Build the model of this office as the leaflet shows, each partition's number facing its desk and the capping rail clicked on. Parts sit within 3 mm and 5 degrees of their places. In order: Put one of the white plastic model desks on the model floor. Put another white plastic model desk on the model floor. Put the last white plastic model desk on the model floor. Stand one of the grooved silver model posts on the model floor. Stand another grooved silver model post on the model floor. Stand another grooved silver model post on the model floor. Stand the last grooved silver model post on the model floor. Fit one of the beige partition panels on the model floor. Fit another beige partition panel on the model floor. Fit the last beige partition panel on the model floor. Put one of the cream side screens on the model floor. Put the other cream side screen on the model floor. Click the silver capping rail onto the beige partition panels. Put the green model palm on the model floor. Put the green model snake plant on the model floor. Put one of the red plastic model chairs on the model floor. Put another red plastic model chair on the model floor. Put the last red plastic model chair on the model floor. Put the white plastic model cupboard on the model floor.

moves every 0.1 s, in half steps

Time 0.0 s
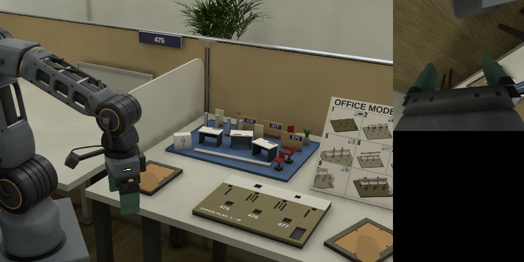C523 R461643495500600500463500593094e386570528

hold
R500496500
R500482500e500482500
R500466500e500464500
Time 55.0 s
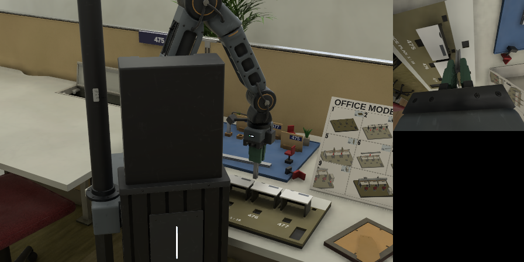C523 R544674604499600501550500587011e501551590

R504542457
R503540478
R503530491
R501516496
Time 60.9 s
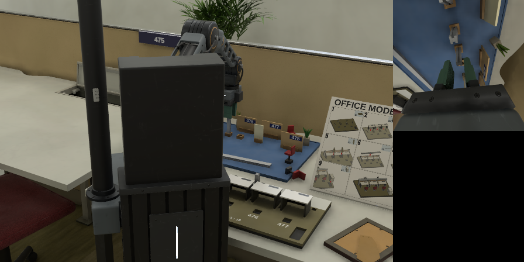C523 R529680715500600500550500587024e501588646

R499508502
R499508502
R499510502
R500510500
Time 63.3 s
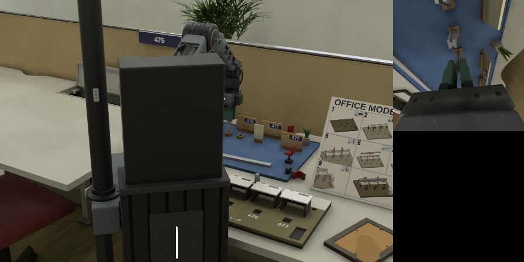C523 R529683715500600500550500587011e502590647

R500478500
R500484500
R500492500
hold
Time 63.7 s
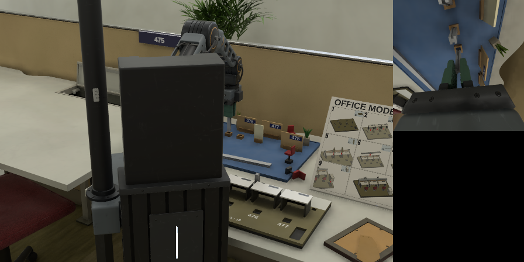C523 R529679715500600500550500587011e501588646

hold
hold
R501484496
R502468488
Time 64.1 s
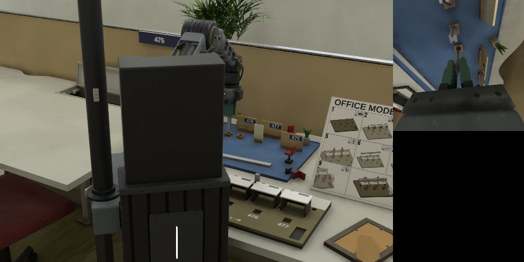C523 R529677715500600500550500587011e501587646

R507456466
R513456443
R524462415
R532474392
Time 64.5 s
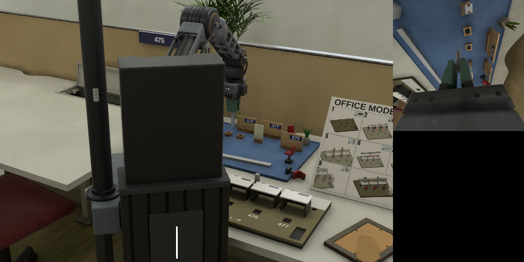C523 R533669701500600501550499587011e501576638

R532486378
R530492371
R531498369
R532500372
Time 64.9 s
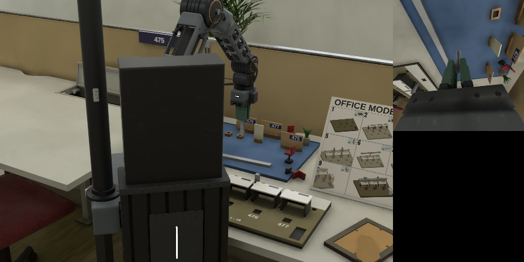C523 R540668675500600501550499587011e502564623

R532500374
R532498372
R535498370
R539500370
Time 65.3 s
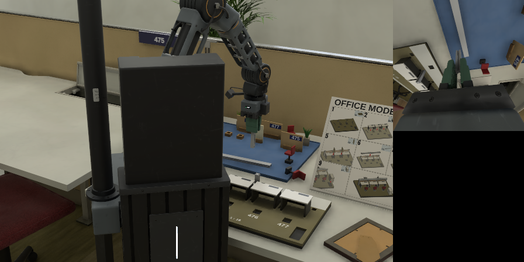C523 R547668648500600501550499587011e503557609

R541504370
R539506370
R537504375
R536502379
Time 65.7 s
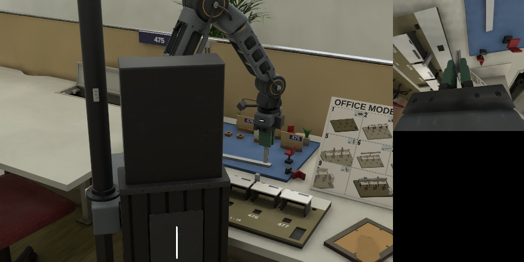C523 R554668622500600501550499587011e505554598

R535508375
R534514374
R530520384
R528524402
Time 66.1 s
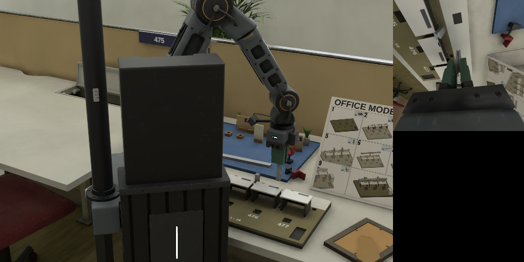C523 R561672597500600501550499587011e508554589

R524534428
R516540453
R508538477
R504532493
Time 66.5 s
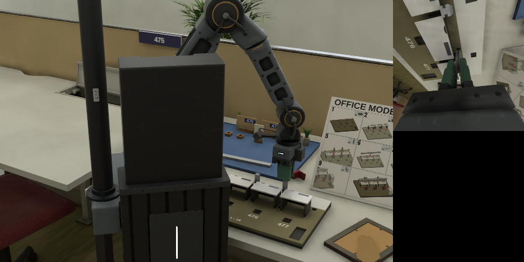C523 R564679588500600500550500587011e516558585

R503518499
hold
hold
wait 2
R500502500
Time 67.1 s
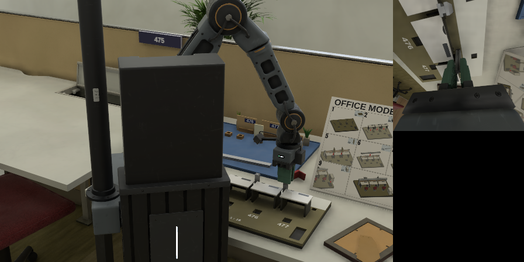C523 R564681588500600500550500587011e518559585

R501506498
R501508498
R502508501
R502510501
